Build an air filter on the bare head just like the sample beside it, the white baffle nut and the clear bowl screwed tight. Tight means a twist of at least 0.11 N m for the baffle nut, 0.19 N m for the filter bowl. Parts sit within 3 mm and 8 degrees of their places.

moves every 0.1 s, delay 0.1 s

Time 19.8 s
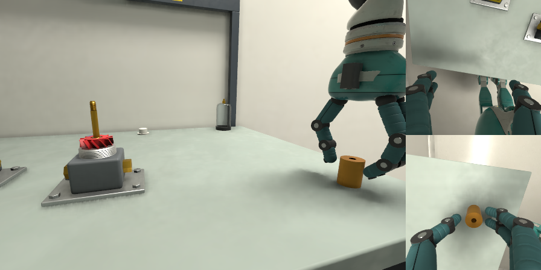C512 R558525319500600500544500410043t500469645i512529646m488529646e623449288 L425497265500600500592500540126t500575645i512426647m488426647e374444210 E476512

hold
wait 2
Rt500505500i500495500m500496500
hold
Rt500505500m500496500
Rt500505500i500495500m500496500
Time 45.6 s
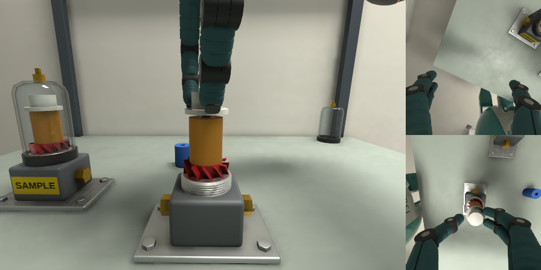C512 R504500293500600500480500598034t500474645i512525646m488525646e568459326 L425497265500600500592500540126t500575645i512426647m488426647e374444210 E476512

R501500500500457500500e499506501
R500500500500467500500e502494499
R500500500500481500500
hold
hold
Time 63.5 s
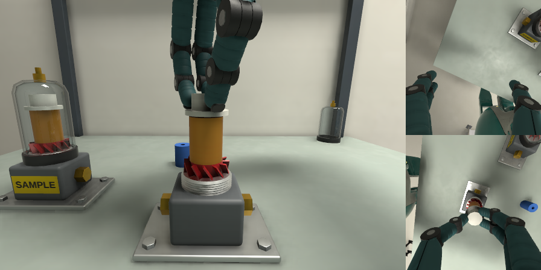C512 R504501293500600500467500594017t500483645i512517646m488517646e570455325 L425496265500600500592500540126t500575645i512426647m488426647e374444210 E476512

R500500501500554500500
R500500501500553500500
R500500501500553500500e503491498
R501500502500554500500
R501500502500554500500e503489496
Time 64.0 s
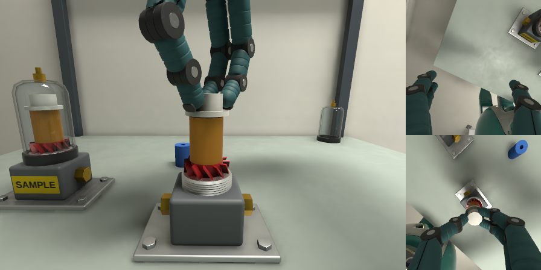C512 R503501294500600500567500574017t500483645i512517646m488517646e571450323 L425497265500600500592500540126t500575645i512426647m488426647e374444210 E476512

R501500501500553500500
R501500501500553500500
R502500501500554500500e503490496
R502500501500554500500
R502500501500553500500
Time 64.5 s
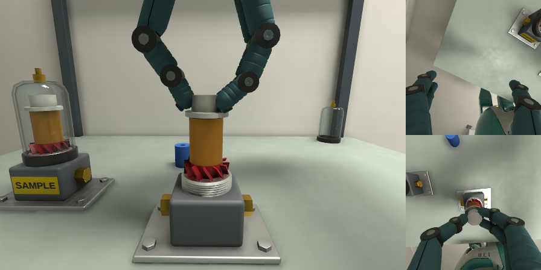C512 R503501294500600500599500484017t500483645i512516646m488517646e572444322 L425497265500600500592500540126t500575645i512426647m488426647e374444210 E476512

R502500501499553500500e503491496
R502500501499553500500
R502500500500554500500
R502500500500554500500e501490495
R502500500500553500500
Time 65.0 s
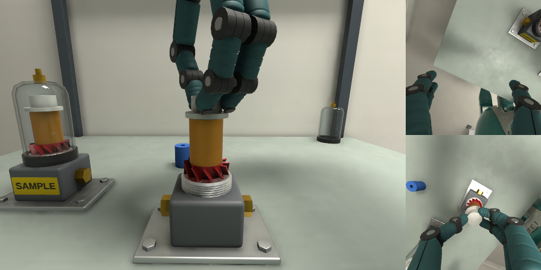C512 R504501294500600500550500414017t500483645i512516646m488517646e574440320 L425497265500600500592500540126t500575645i512426647m488426647e374444210 E476512

R502500500500553500500
R502500500500553500500e501490495
R502500500499552500500
R501500500499543500500
R501500500500531500500
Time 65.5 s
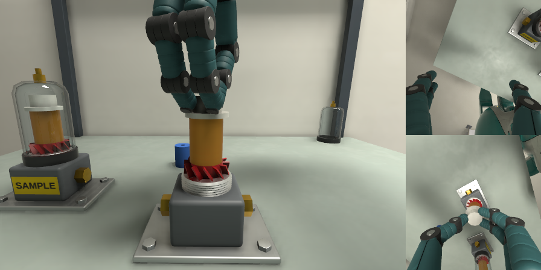C512 R504501294499600500448500415017t500483645i512516646m488517646e575435317 L425497265500600500592500540126t500575645i512426647m488426647e374444210 E476512

R501500500500517499500
hold
hold
R501500500500499500500t500516493i500488496m500487495
Rt500506498i500496499m500495499
R501500500500497500500t500499500i500501500m500501500
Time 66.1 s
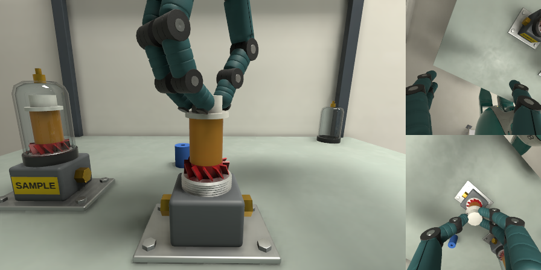C512 R504501294500600500425500433017t500483645i512517646m488517646e574434317 L425497265500600500592500540126t500575645i512426647m488426647e374444210 E476512

R501500500500494500500t500498500i500502500m500502500
R500500500500484500500t500497500i500502500m500503500
R500500500500473500500t500496500i500503500m500504500
R499500501500461500500t500494500i500505500m500505500e499504502
R499501501500453500500
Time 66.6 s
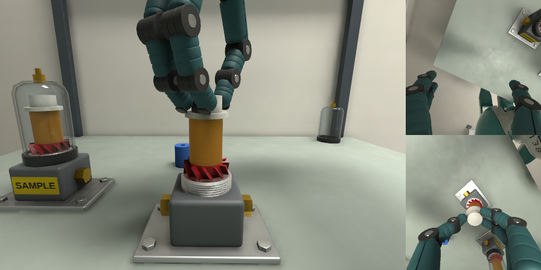C512 R504501294500600500443500418024t500479645i512520647m488522647e574435318 L425497265500600500592500540126t500575645i512426647m488426647e374444210 E476512

R499500500501449500500m500502500
R499500500501448500500t500498500
R499500499500448500500e497507503
R499500499500448500500
R499500499500448500500
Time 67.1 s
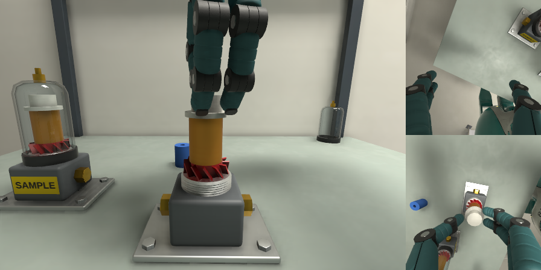C512 R504501294500600500521500402033t500474645i512524647m488525647e574439320 L425497265500600500592500540126t500575645i512426647m488426647e374444210 E476512

R499500500500447500500e498507503
R499500500500447500500
R500500499500448500500
R500500499500448500500
R500500499500448500500
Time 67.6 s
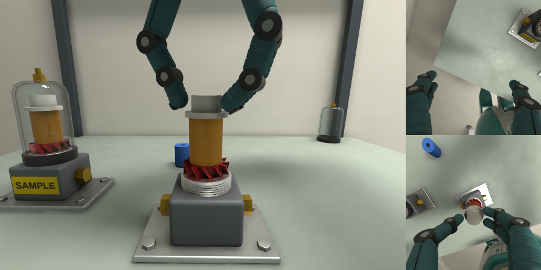C512 R504501294500600500592500462034t500474645i512525647m488525647e573444321 L425497265500600500592500540126t500575645i512426647m488426647e374444210 E476512

R500500499501448500500e499507503
R500500499501448500500
R500500499500448500500
R501501500500448500500e498509502
R501500500500447500500
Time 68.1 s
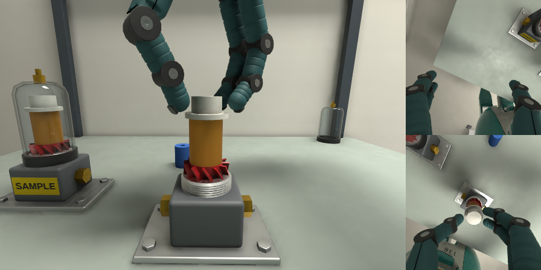C512 R504501293500600500579500562034t500474645i512525647m488525647e571449323 L425497265500600500592500540126t500575645i512426647m488426647e374444210 E476512

R501500499500447500500
R500500499500448500500e498507502
R501500500500448500500
R501500501500448500500
R501501501500449500500
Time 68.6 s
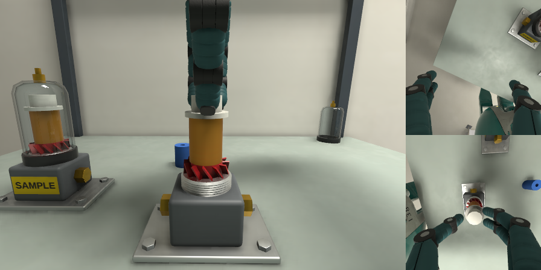C512 R504501293500600500494500600034t500474645i512525647m488525647e571453324 L425497265500600500592500540126t500575645i512426647m488426647e374444210 E476512

R500500500500457500500
R500500500500467500500
R500500500501481500500e500499500
hold
hold
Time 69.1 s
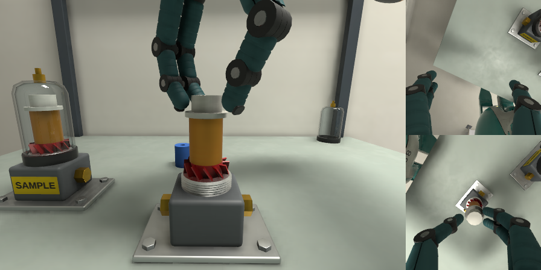C512 R504501294500600500432500573034t500474645i512525647m488525647e570458325 L425497265500600500592500540126t500575645i512426647m488426647e374444210 E476512

hold
Rt500503500i500496500m500496500
Rt500504500i500495500m500495500
Rt500504500i500495500m500495500
Rt500504500i500495500m500495500
Rt500504500i500499500m500495500
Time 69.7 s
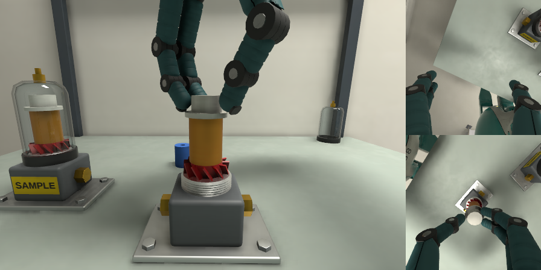C512 R504501294500600500431500573027t500477645i512521647m488522647e570457325 L425497265500600500592500540126t500575645i512426647m488426647e374444210 E476512

Rt500504501m500499500
Rt500504500
Rt500504499i500496499m500495499
Rt500505498i500494499m500493498
R500500500499502500500t500506497i500492498m500490497
R500500500499505500500t500507497m500490497
R500500500500512500500t500508497i500493498m500489497
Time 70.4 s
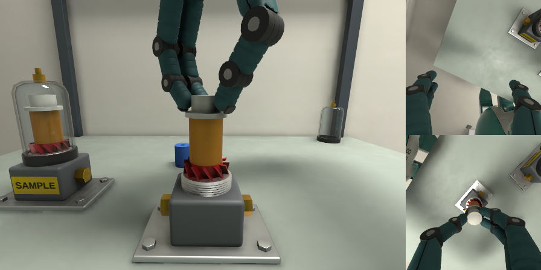C512 R504501294500600500432500573020t500482645i512518647m488520647e570457325 L425497265500600500592500540126t500575645i512426647m488426647e374444210 E476512

R500500499500521500500t500509497
R500500499500535500500t500510496i500492497m500488496
R500501500499547500500t500511496
R500501500499553500500t500512496i500491497m500487496e503489497
R500500500499554500500t500513495
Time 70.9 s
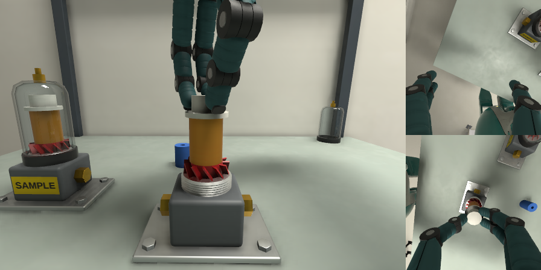C512 R504501294500600501467499594019t500482645i512517647m488519647e570455325 L425497265500600500592500540126t500575645i512426647m488426647e374444210 E476512

R500501500499554500500i500491497m500486495
R500501500499555500500t500514495i500490497m500485495
R500501500500555500500t500515494e501490498
R499501501500554500500t500516493i500489496m500484494
R500501501500554500500e503490497
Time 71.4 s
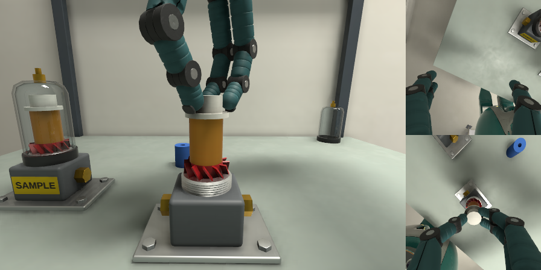C512 R504501294500600500569500572019t500482645i512517646m488519647e571450323 L425497265500600500592500540126t500575645i512426647m488426647e374444210 E476512

R500501501499555500500t500518493i500488496m500483494
R500501501500555501500
R500501501500555501500t500519491i500487495m500482493e504490496
R501501501500554500500t500520491i500486494m500485494
R501500502500554500500
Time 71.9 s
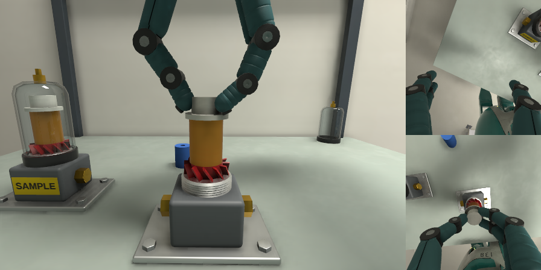C512 R504501294500600500598500480017t500482645i512516646m488516646e572445322 L425497265500600500592500540126t500575645i512426647m488426647e374444210 E476512

R501500502500555500500t500521490i500485494m500484494e503490496
R502500501500553500500
R502500501500543500500
R502500501500531500500t500522489i500484493m500483493
R501500501500517500500
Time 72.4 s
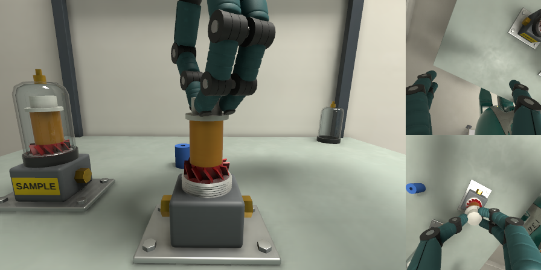C512 R504501294500600500542500409017t500482645i512516646m488516646e573440320 L425497265500600500592500540126t500575645i512426647m488426647e374444210 E476512

hold
R501500501500501500500
hold
R501500500500501500500
R502500500500505500500
